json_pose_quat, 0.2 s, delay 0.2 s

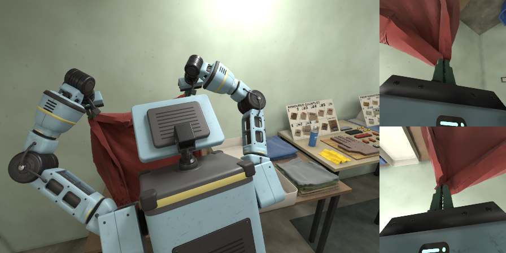R 482 -150 668, 64 0 -77, 0 100 0, 4. L 430 317 671, 63 13 -77, -20 98 0, 3. Base. Camera -436 138 906, 88 -27 -40, -33 -94 -9
{"right": {"position": [0.482, -0.150, 0.668], "rotation": [0.341, -0.001, 0.940, -0.002], "gripper": 0.004}, "left": {"position": [0.430, 0.317, 0.671], "rotation": [0.339, -0.094, 0.935, 0.034], "gripper": 0.003}, "base": [0.000, 0.000, 0.000]}

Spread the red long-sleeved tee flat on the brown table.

{"right": {"position": [0.481, -0.151, 0.668], "rotation": [0.342, 0.000, 0.940, -0.001]}, "left": {"position": [0.430, 0.316, 0.671], "rotation": [0.340, -0.094, 0.935, 0.035], "gripper": 0.001}, "base": [-0.018, -0.062, 0.120]}
